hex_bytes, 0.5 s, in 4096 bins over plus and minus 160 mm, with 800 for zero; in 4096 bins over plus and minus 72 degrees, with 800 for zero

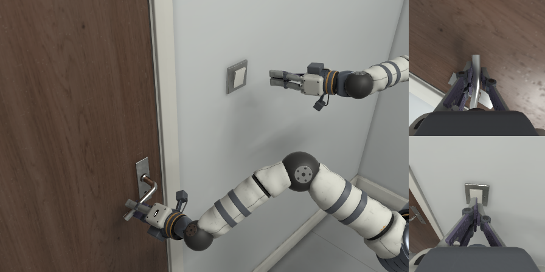R 204 559 1089, -83 18 53, 54 0 84, 0. L -182 797 812, -74 23 63, -47 -85 -23, 15. Camera 1786, 0 57 82, 100 0 0

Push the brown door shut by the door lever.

7FB7FB803800800800FFD7BF9417A67A0860A13FFF
